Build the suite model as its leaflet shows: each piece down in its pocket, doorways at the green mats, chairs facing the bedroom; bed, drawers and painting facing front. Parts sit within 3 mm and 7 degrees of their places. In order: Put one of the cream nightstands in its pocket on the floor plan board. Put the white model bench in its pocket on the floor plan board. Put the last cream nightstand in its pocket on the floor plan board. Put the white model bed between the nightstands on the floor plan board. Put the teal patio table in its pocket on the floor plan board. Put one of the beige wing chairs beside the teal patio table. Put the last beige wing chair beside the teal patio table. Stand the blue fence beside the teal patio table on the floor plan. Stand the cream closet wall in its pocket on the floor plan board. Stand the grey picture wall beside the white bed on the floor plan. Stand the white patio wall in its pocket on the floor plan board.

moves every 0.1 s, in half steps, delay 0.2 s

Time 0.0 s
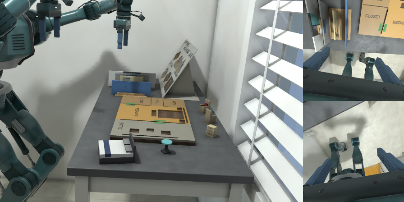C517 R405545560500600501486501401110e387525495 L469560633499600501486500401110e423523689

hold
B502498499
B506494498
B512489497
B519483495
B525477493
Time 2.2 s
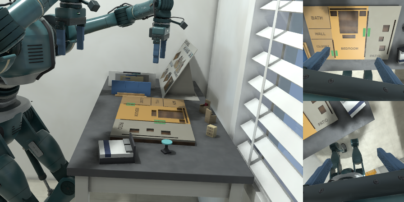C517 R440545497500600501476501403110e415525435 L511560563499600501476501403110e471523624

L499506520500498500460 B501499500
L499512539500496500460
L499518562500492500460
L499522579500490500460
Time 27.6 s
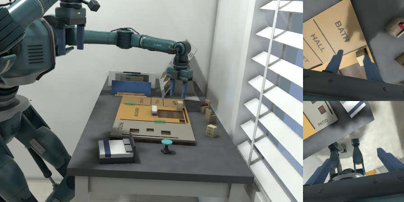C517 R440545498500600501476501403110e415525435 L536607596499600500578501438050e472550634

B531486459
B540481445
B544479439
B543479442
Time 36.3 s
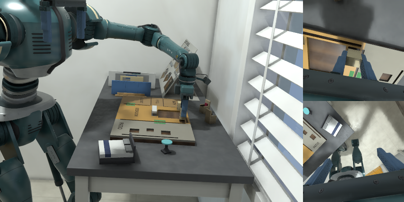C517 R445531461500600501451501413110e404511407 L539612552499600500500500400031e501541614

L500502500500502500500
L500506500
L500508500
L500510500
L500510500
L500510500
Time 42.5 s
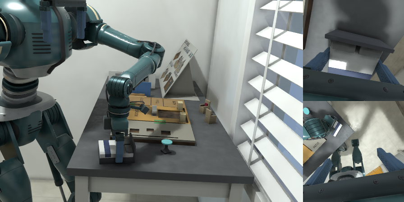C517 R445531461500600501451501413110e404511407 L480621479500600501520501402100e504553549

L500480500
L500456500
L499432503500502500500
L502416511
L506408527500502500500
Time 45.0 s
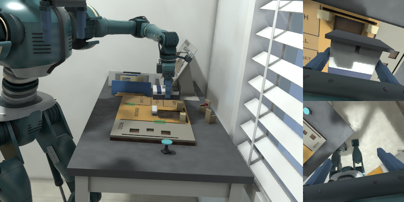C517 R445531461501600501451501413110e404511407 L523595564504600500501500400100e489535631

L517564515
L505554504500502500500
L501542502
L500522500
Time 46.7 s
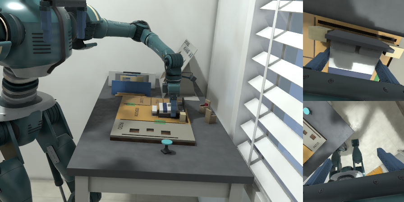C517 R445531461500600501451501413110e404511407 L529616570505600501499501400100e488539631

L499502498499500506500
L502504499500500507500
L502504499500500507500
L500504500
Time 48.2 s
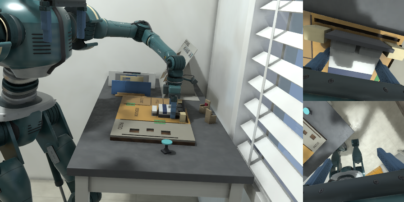C517 R445531461500600501451501413110e404511407 L529618570500600500499500400100e490539629

hold
hold
hold
L500486500
L500466500
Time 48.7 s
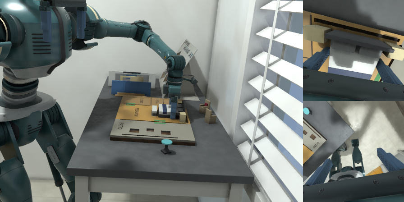C517 R445531461500600501451501413110e404511407 L529618570500600500499500400110e490539629

L500442500
L499428498500502500460
L496434472500506500460
L492450436500514500460
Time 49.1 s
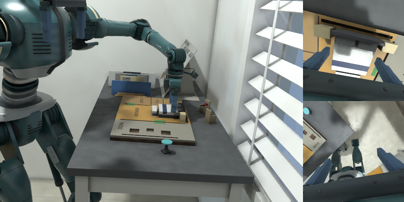C517 R445531461500600501451501413110e404511407 L529609570500600500499500400110e489538631

L489472412501522502460
L488490403501526502465
L487500399500528500500e551502427
L486502397500530500500e548502419
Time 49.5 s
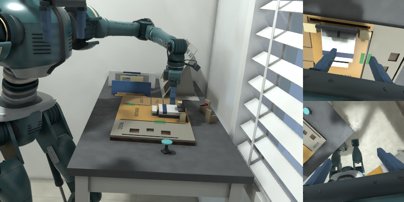C517 R445531461500600501451501413110e404511407 L527600556500600501486500401075e494537625

L486502397500534500500e543504415
L486502397500534500500e538502414
L487502399499534498500e531504411
L487500399500534500500
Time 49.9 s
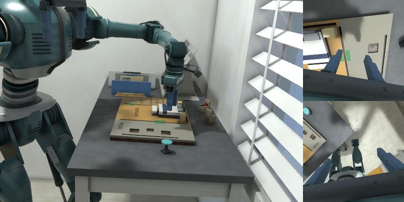C517 R445531461501600501451501413110e404511407 L524600534499600501463501407054e504537608

L486502400498534501500
L486504400498532501500
L488502403499528498500
L488504410499524498500
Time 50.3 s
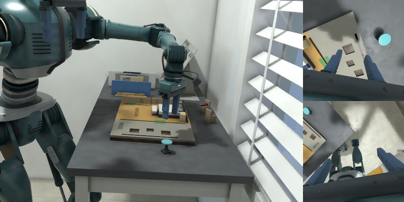C517 R445531461500600501451501413110e404511407 L522601512499600501441500419054e510539588

L490514425500518500500
L493526441500512500500
L496534464499508498500
L497534485
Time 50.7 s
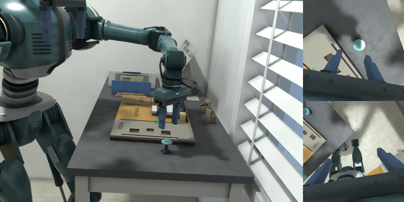C517 R445531461500600501451501413110e404511407 L520603494499600501429500430054e511540569

L499524498
L500510500498500501500
hold
L502500499500500500500
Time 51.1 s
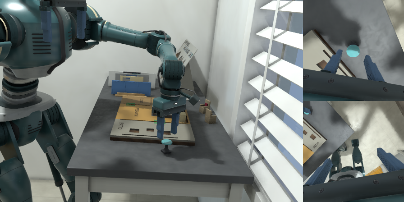C517 R445531461500600501451501413110e404511407 L519609491500600501427500432054e510543564

hold
L500500500
L500508500
L503522501
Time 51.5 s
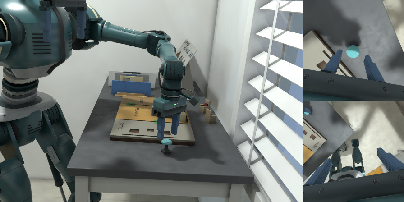C517 R445531461500600501451501413110e404511407 L519609490500600501427500432054e510544564

L503532501
L500534500
L500530500
L500524500
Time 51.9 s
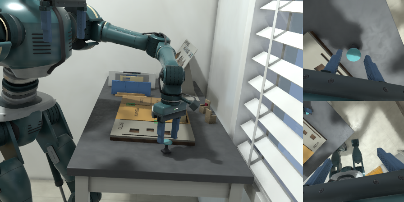C517 R445531461500600501451501413110e404511407 L520614490500600501427500432054e509545563

L500516500
hold
hold
L500498500500500500471
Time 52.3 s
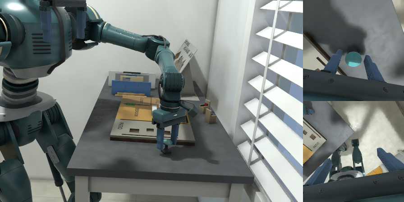C517 R445531461500600501451501413110e404511407 L520618490500600501427500432054e509548563

hold
hold
hold
hold
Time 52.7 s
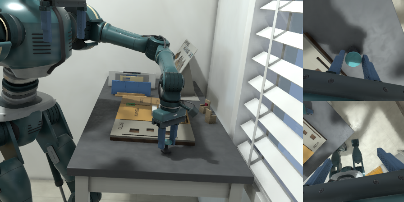C517 R445531461500600501451501413110e404511407 L519618490500600501427500432037e509548563

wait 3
L498482504500498500500
L495466510500494500500
L490460525500482500500
L484468541500468500500
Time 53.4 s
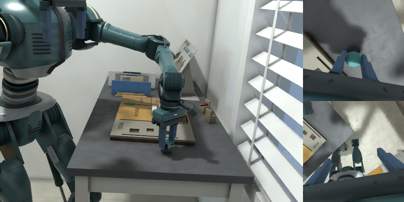C517 R445531461500600501451501413110e404511407 L519617491500600501427500431035e509547563

L480472553500454500500
L476476563501442502500
L474480567501436502500
L474484567501432502500
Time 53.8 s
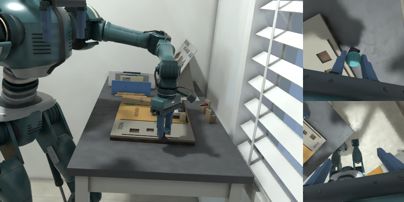C517 R445531461500600501451501413110e404511407 L516609499500600500444500417035e511544573

L474486567501434502500e495488563
L474490567500438500500
L475498561500448500500
L479512552501458502500
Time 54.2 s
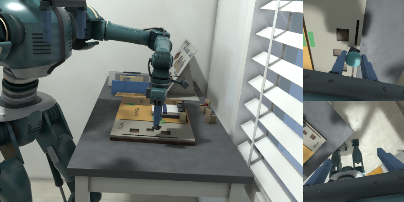C517 R445531461500600501451501413110e404511407 L510605513500600501490501400035e510542588

L486526530501474502500
L496534512
L499522503500498500500
L500508500
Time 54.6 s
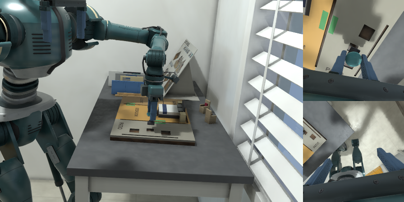C517 R445531461500600501451501413110e404511407 L506607524499600501521501402035e508543598

hold
hold
L500502500
L500504500
L500506500
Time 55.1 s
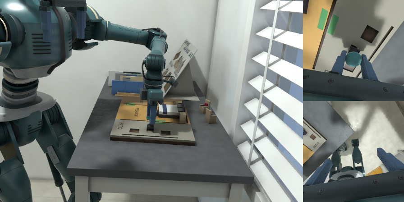C517 R445531461501600501451501413110e404511407 L506610524499600501522501403035e507544598

L502508499
L502510499
L500510500
L499508498
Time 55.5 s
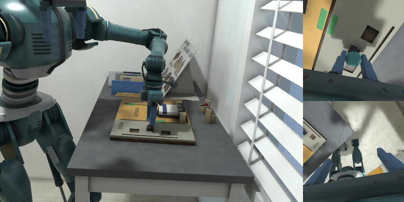C517 R445531461500600501451501413110e404511407 L506612524499600501522501403035e507544598

L499508498
L500510500
L500510500
L500508500
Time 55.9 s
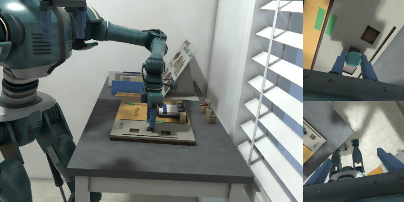C517 R445531461500600501451501413110e404511407 L506613524499600501522501403035e507545597

hold
hold
L500500500
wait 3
L500500500500500500515
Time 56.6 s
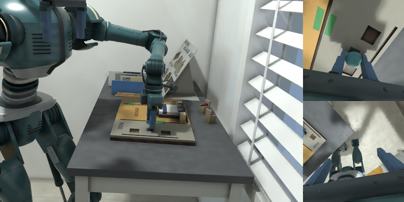C517 R445531461500600501451501413110e404511407 L506614524499600501522501403035e507546597

L500500500500500500511
hold
hold
hold
L500486500
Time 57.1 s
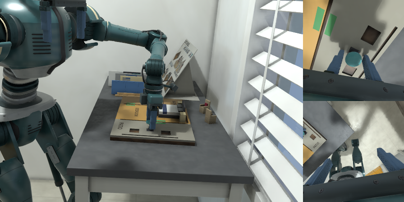C517 R445531461500600501451501413110e404511407 L506614524499600501522501403046e507546597

L501466502
L515454509
L536450522500498500504
L558460539500496500500
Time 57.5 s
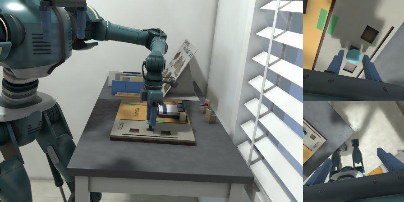C517 R445531461500600501451501413110e404511407 L506610524499600501522501403046e507544598

L575476550500494500500
L583486556500492500500
L586488556500492500500
L586488556500490500500
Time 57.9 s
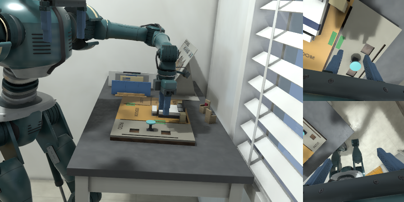C517 R445531461501600501451501413110e404511407 L520603533499600500526501403050e505540605

L585488555502490499500
L586490556502490499500
L586490556500490500500
L585490555500490500500
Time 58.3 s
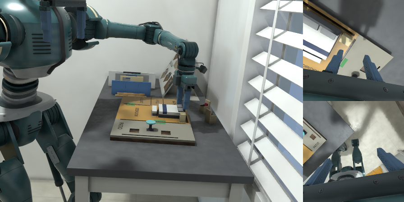C517 R445531461501600501451501413110e404511407 L538600545499600501532501405050e503539610

L585488555501492497500e505488492
L581492552501492497500
L577494550502492499500
L563506543
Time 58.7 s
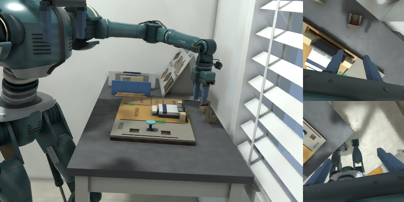C517 R445531461501600501451501413110e404511407 L557598558499600500539501408050e503538610

L552516533499496498500
L532528520
L513536509
L503526501502500499500
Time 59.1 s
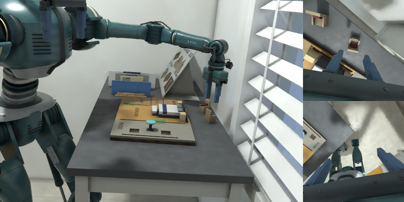C517 R445531461501600501451501413110e404511407 L570600566499600500543500410050e506538605

hold
L499502498
hold
L500502500
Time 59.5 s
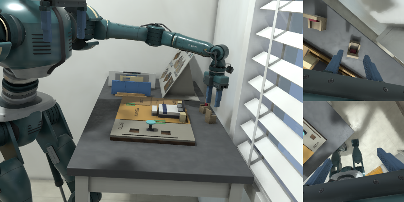C517 R445531461501600501451501413110e404511407 L570604567499600501543501410050e506540604

L500516500500502500500
L501536497
L501552497
L500560500
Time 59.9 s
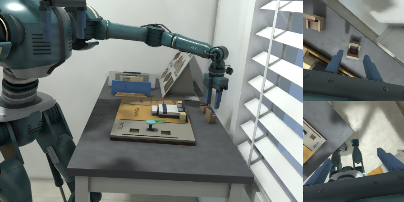C517 R445531461501600501451501413110e404511407 L570606567499600501542501409050e506540604

L500554500
L500542500
L500524500
hold
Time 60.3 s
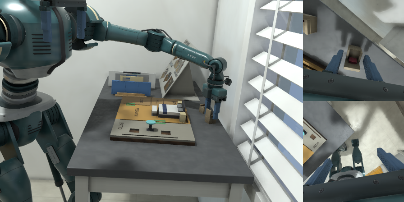C517 R445531461500600501451501413110e404511407 L570618566499600501542501409050e506545601

L500502500
L500500500500502500473
hold
hold
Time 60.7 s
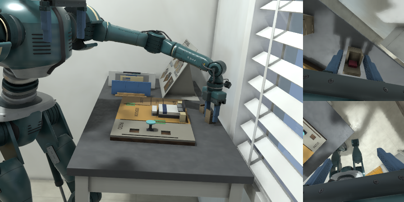C517 R445531461501600501451501413110e404511407 L570620567499600501542501409050e506547600

hold
hold
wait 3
L499482498
L495460496500498500500
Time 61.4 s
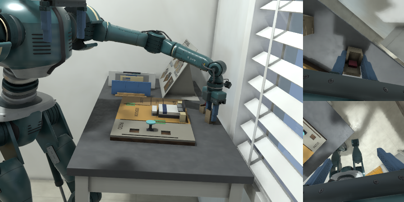C517 R445531461500600501451501413110e404511407 L570620567499600501541501409033e506547600

L480446484500490500500
L466442469500480500500
L450454456500472500500
L443470449498466501500
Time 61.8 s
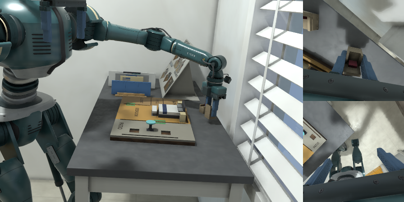C517 R445531461500600501451501413110e404511407 L568613565500600501544501410033e506544603

L442484447499464503500
L446492449499464503500
L449498450500464500500
L451500453500464500500
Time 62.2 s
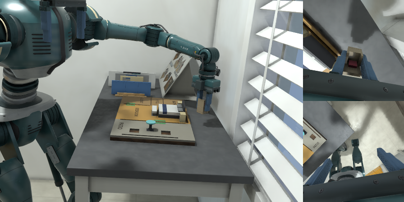C517 R445531461500600501451501413110e404511407 L557606555500600500564501423033e505541607

L452500455500464500500e503492493
L452498455498464501500e505492490
L452498455498464501500e506500484
L450498456501464502500
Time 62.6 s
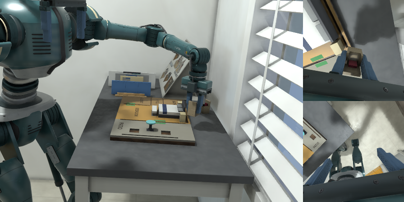C517 R445531461500600501451501413110e404511407 L546605544500600501582501443033e505540606

L448498453500464500500
L447500451500464500500
L443502449500464500500
L442504447498466501500
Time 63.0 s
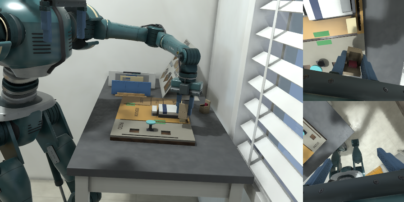C517 R445531461500600501451501413110e404511407 L536605534500600501594501467033e506541602

L446514449498470501500
L457524459500478500500
L475532476500486500500
L490534492
